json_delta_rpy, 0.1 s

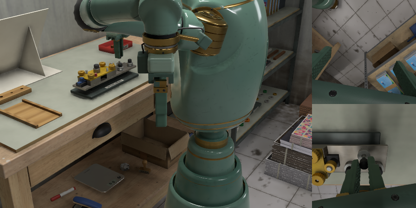R 359 -250 106, 0 0 -100, -37 -93 0, 15. L 184 577 276, 0 0 -100, 0 100 0, 110. Base. Camera 181 1317 638, 2 -90 -43, -100 -1 -1

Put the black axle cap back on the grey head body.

{"right": {"position": {"x": 0.5, "y": -0.2, "z": -3.8}, "grip": 0.06}}
